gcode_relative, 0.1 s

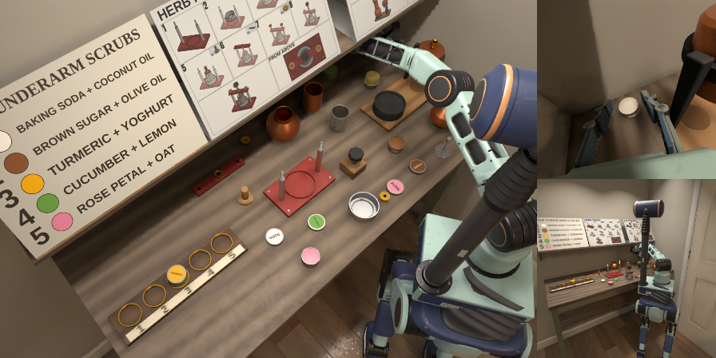R 707 286 66, 60 -60 -53, -71 -71 0, 62. Base. Camera -572 421 1174, 51 14 -85, 26 -97 0

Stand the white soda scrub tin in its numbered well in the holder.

G91 G1 X4.0 Y-3.2 Z-2.9
